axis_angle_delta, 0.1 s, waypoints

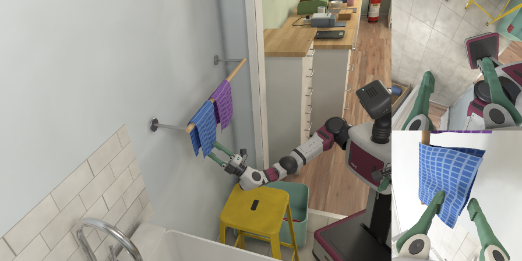R 694 -237 982, 56 -57 60, 42 -43 -80, 50. L 270 288 953, 0 0 -100, 0 -100 0, 100. Camera 1024 827 1799, -21 -82 -54, -93 34 -15

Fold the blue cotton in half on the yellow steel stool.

right position: 0.2 -0.2 1.0; rotation: -0.06 0.36 0.93 0.8
left position: 0.0 0.0 0.0
